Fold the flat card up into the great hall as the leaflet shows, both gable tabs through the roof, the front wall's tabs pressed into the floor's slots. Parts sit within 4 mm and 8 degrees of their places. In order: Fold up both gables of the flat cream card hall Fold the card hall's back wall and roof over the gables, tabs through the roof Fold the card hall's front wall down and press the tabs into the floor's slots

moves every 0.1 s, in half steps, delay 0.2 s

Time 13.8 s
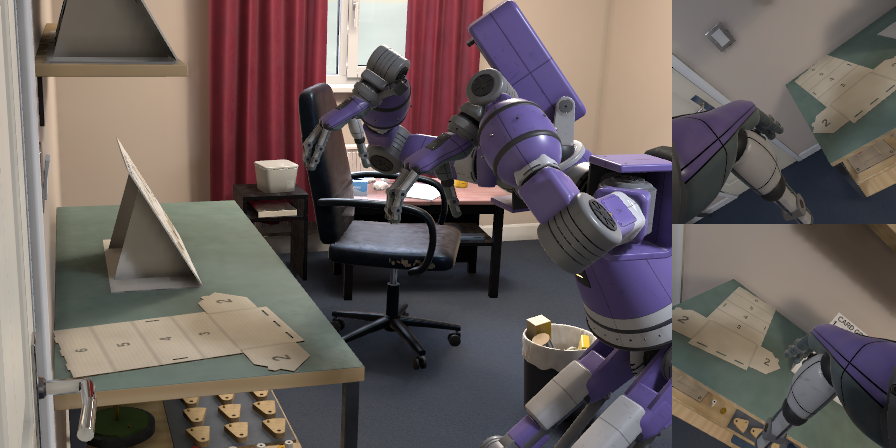C515 R502588712500600500404500470096t515488623i521606624m504606625r487607622e531590775 L537590623500600500596500529096t515512623i521394624m504394625r487393622e589586576

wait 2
R501502494498500498500
R504508487493500495500
R509512478488500490500e500504500
R514516470484502486500e503500504
R516518461479504483500e500506500
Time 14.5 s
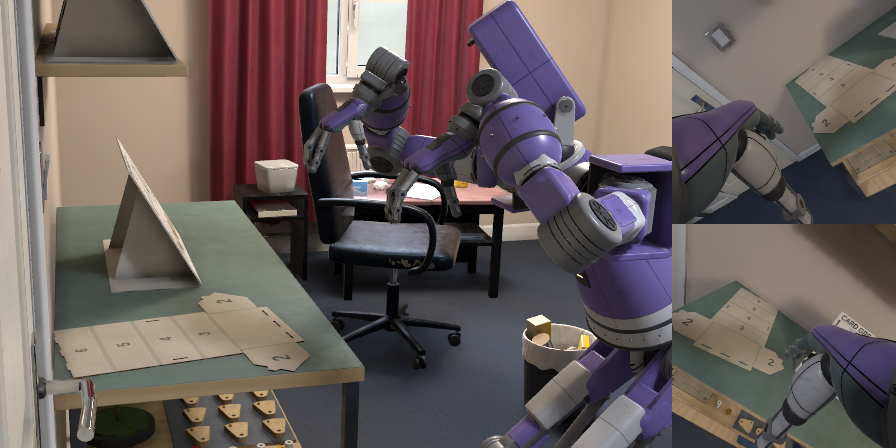C515 R503589710503600497404502470096t515488623i521606624m504606625r487607622e531591774 L537590623500600500596500529096t515512623i521394624m504394625r487393622e589586576

R521522454474504478500e500512500
R528524447471504470500e500512500
R538524442468508462500e500514500
R543522439465512457500e500518500
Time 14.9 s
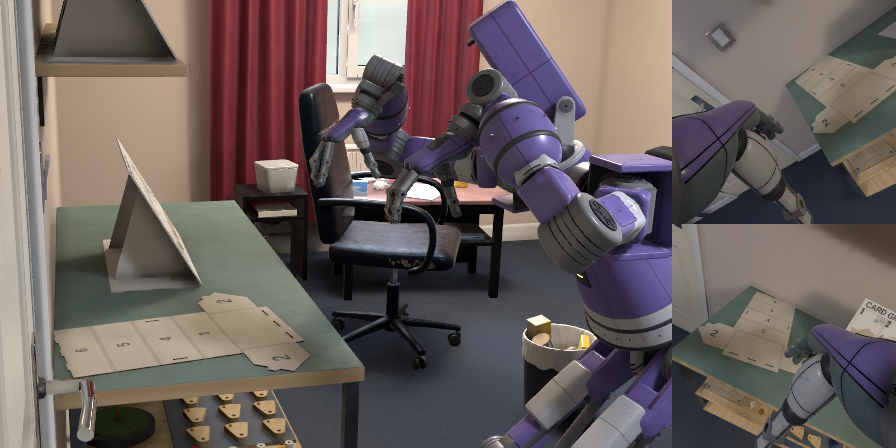C515 R508593701517596480405511472096t515488623i521606624m504606625r487607622e531592775 L537590623500600500596500529096t515512623i521394624m504394625r487393622e589586576

R549518436464514447500e503514504
R553512435462518439500e502516502
R557506435465522428500e502520502
R559498436467526418500e502522502
